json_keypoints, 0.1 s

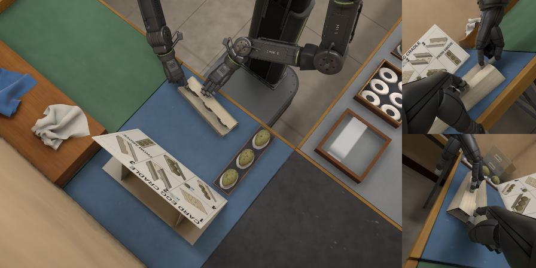R 415 -109 7, 1 3 -100, 35 93 3, 0, tips 28 65 80, 24 93 101, 5 34 54, -8 32 49, -18 31 46. L 358 13 28, 23 -3 -97, -96 15 -23, 81, tips 12 7 104, 18 -87 105, 3 -89 104, -11 -86 102, -23 -85 87. Base. Camera 890 391 1419, -24 -20 -95, -64 77 1
{"right": {"points": [414.5, -111.8, 127.0, 411.6, -118.2, 6.8, 418.7, -99.5, 7.3], "thumb": [27.6, 64.9, 79.7], "index": [24.3, 93.3, 101.4], "middle": [4.7, 33.6, 53.8], "ring": [-8.2, 31.9, 49.0], "little": [-18.3, 31.4, 45.6]}, "left": {"points": [331.1, 17.1, 144.4, 309.9, 20.5, 16.1, 406.6, 5.4, 39.1], "thumb": [12.5, 7.1, 104.1], "index": [17.7, -87.3, 104.6], "middle": [3.4, -89.0, 104.4], "ring": [-10.6, -86.2, 102.1], "little": [-23.1, -85.3, 87.2]}, "base": [0.0, 0.0, 0.000]}

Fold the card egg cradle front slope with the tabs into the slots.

{"right": {"points": [415.4, -111.1, 121.9, 411.7, -119.9, 1.8, 418.8, -101.2, 1.9], "thumb": [27.6, 68.8, 75.7], "index": [23.3, 81.9, 104.9], "middle": [4.9, 32.9, 54.2], "ring": [-8.2, 32.0, 49.0], "little": [-18.3, 31.6, 45.2]}, "left": {"points": [328.6, 18.1, 139.5, 310.8, 20.8, 13.0, 395.6, 7.5, 31.2], "thumb": [12.5, 7.2, 104.1], "index": [17.3, -85.5, 105.1], "middle": [4.4, -69.0, 105.4], "ring": [-10.8, -85.5, 102.0], "little": [-23.0, -84.8, 87.3]}}
